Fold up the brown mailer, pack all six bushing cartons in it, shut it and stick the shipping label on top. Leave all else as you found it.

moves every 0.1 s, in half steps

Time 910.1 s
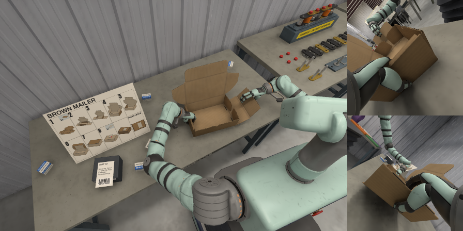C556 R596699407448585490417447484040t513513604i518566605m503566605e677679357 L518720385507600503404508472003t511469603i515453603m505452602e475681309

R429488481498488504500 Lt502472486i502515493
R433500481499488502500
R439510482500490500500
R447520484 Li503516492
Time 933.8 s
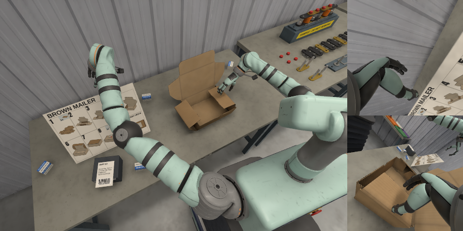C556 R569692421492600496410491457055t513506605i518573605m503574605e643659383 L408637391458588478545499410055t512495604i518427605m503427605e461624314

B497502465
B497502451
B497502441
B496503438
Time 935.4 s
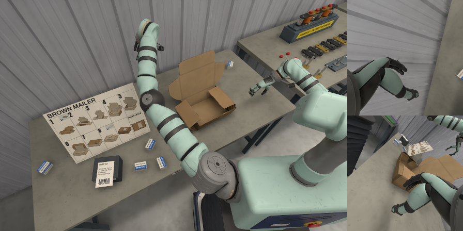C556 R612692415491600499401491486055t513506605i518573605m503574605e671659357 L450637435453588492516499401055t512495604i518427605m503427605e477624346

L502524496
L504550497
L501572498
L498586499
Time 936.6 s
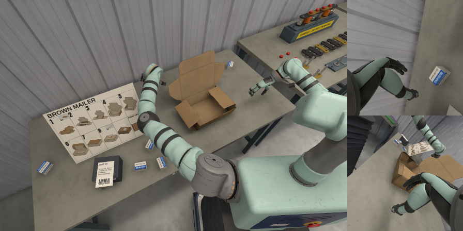C556 R612692415491600499401491486055t513506605i518573605m503574605e671659357 L449692435453588492516499401055t512495604i518427605m503427605e471650340

L503532499
hold
L502496496
hold
hold
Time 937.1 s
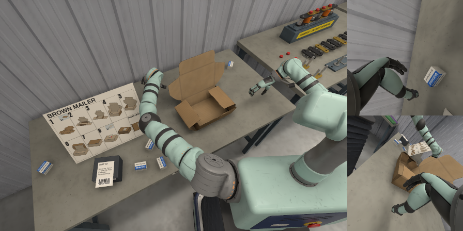C556 R612692415491600499401491486055t513506605i518573605m503574605e671659357 L449696435453588492516499401055t512495604i518427605m503427605e472651341

hold
L500494496
L498492495
hold
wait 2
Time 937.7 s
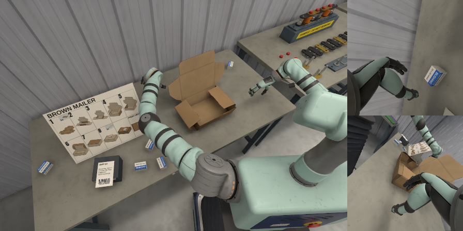C556 R612692415491600499401491486055t513506605i518573605m503574605e671659357 L449696434453588492516499401055t512495604i518427605m503427605e471651340

L503522499
L504546500
L505558498
L505564498
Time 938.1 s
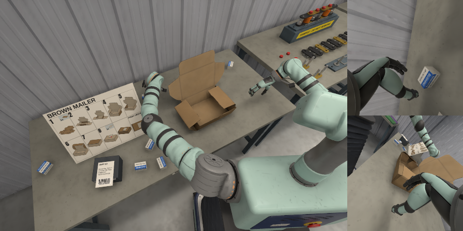C556 R612692415491600499401491486055t513506605i518573605m503574605e671659357 L449705435453588492516499401055t512495604i518427605m503427605e474655341

L504560497
L502552496
L502540496
L505528496
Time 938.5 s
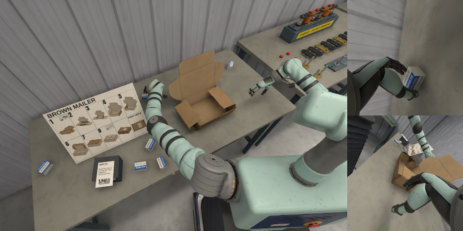C556 R612692415491600499401491486055t513506605i518573605m503574605e671659357 L449718435453588492516499401055t512495604i518427605m503427605e478661343

L503514495
L502502496
hold
hold
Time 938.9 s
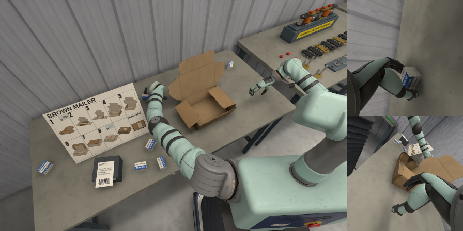C556 R612692415491600499401491486055t513506605i518573605m503574605e671659357 L450720435453588492516499401055t512495604i518427605m503427605e479662344

R508498484 Lt500497500i500503500m500503500
R515500472501502498500 Lt500492500i500509500m500508500
R517502466501504498500 L501494494t500488500i500512500m500512500
R518502464500504500500 Lt500488500i500512500m500512500
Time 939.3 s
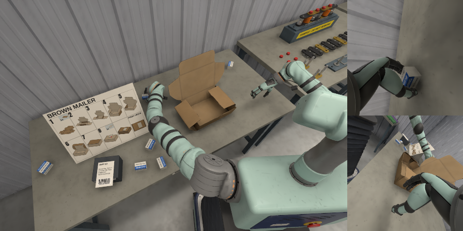C556 R615692411492600500401492487055t513506605i518573605m503574605e677661354 L450720435453588492516499401042t512489605i518435605m504433606e479662343

R520502461498504499500 Lt500489500i500512500m500512500
R522502457499504497500 L501494498t500490500i500503500m500505500
R524502454499504497500 L501472498t501498499i500503499m500502499
R527502453 L500446496t501486497i500508498m500504498
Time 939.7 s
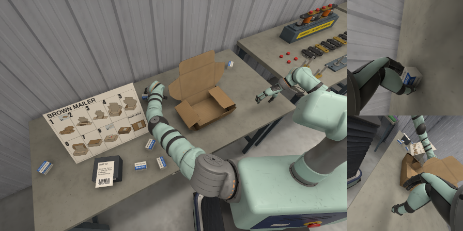C556 R620694402494600500401494491055t513506605i518573605m503574605e686662347 L449718435453588492516499401030t513482605i518440606m503440606e478661343

R526498455498504499500 L499422497t502478492i499516495m500508496
R526498455499504497500 L498404499t502474491i499517495m500509497
R527500453499504497500 L502394496501500498500t502473491i499519494m500511497e479454498
R527502453498504499500 L503392495e481452497
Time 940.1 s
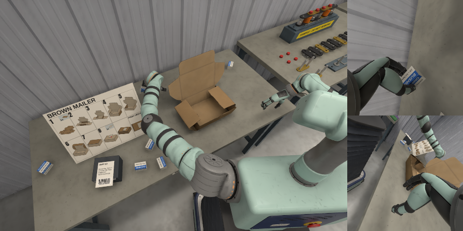C556 R625694392495600500400495494055t513506605i518573605m503574605e695662339 L449699435453588492515500401027t513481604i517441605m503441605e472653341

R526502455498504499500 L502390496e490454502
R527502453499504497500 L501390498t501473491e498454508
R522502453499504497500 L499392497
R522504453499504497500 L498392495
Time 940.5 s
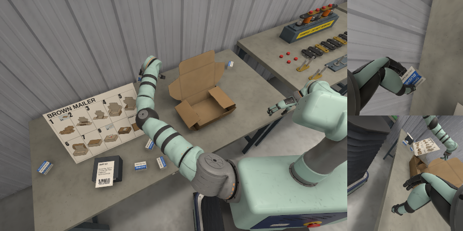C556 R631695382497600500400497497055t513506605i518573605m503574605e702660330 L449676435453588492515499401027t513482604i517442605m503442606e470643341

R521504455499504497500 L497390496
R520502456498504499500 L499390497
R522500462498504499500 L501392498
R522500466499504497500 L503394499
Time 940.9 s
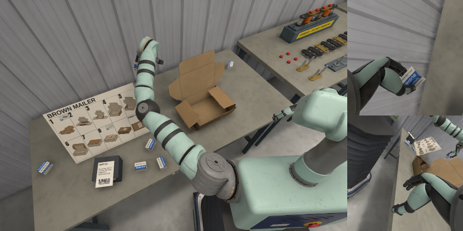C556 R636696373498600500400498501055t513506605i518573605m503574605e708657321 L448652435454588492515499401027t513482604i517442605m503442606e472632344

R519502467 L504406497
R516502470500502500500 L503424495
R507500481500502500500 L502456496
R502498492 L502484496
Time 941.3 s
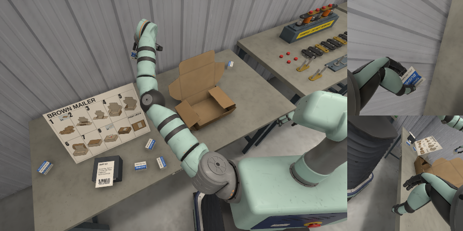C556 R639697367499600501400499503055t513506605i518573605m503574605e711654315 L449637435454588492515499401027t513482604i517442605m503442606e477624347

L499496497
hold
hold
hold
